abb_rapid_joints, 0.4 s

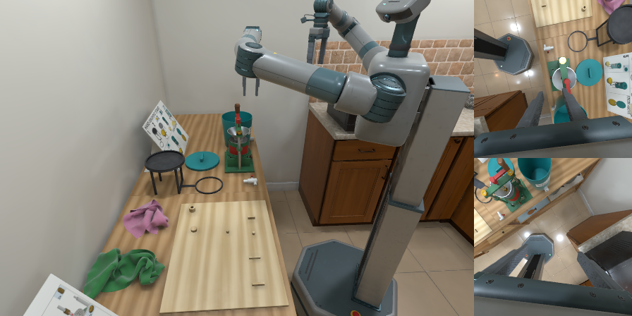R joints 121 56 -79 126 -54 107 -91, 395 -274 515, 0 0 -100, -19 -98 0, 128. L joints 103 9 -87 79 -80 99 9, 633 -19 401, 0 4 -100, 88 48 2, 48. Torso joints 852. Base. Camera 93 1114 771, 41 -76 -51, -88 -47 -1
T_ROB_R: MoveAbsJ [120.6,55.8,-79.3,126.4,-53.7,107.1,-91.3], vmax, fine, tool0;
T_ROB_R: g_MoveTo 128.0;
T_ROB_L: MoveAbsJ [102.6,9.3,-86.9,79.2,-79.7,99.2,9.5], vmax, fine, tool0;
T_ROB_L: g_MoveTo 48.1;
Set_torso [851.8];
Set_base [0.0,0.0,0.0];

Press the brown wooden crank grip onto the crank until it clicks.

T_ROB_R: MoveAbsJ [120.7,55.7,-79.3,126.3,-53.6,107.2,-91.3], vmax, fine, tool0;
T_ROB_L: MoveAbsJ [103.3,10.1,-87.3,80.7,-78.2,99.2,10.4], vmax, fine, tool0;
Set_base [0.1,-0.1,0.0];
